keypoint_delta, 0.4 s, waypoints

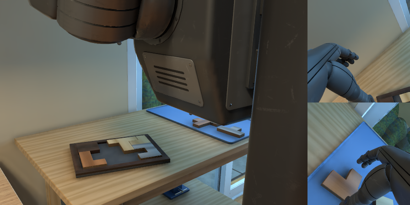R 184 352 1072, 0 100 -1, -65 0 76, 75, tips 13 -5 105, 20 83 106, 6 83 106, -9 34 55, -18 33 50. L -123 60 867, 0 100 0, 57 0 -82, 81, tips 13 10 103, 18 -89 104, 3 -90 105, -11 -90 102, -24 -88 86. Base. Camera 1204, 0 27 96, 100 -1 0

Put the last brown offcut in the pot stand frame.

R507503508495500501505501498t500500500m500500500r500500500l500500501 L500500500 B500500500
